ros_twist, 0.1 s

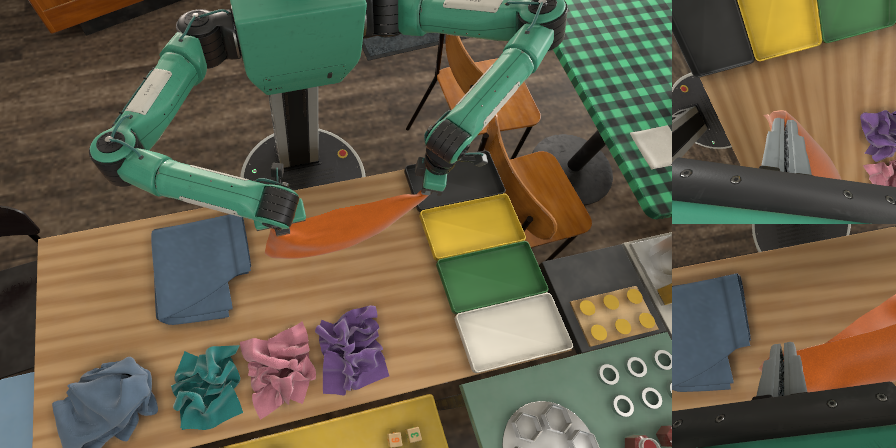R 564 -156 286, -31 1 -95, 0 100 1, 2. L 566 219 290, 0 0 -100, 90 -43 0, 2. Base. Camera 1034 -170 1293, -39 13 -91, 25 97 3

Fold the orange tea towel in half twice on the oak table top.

right_twist: {linear: {x: 0.006, y: -0.006, z: -0.002}, angular: {x: 0.03, y: 0.62, z: 0.00}}
right_gripper: {position: 0.000}
left_twist: {linear: {x: 0.000, y: 0.000, z: 0.000}, angular: {x: 0.00, y: 0.00, z: 0.00}}
left_gripper: {position: 0.002}
cmd_vel: {linear: {x: 0.000, y: 0.000}, angular: {z: 0.00}}
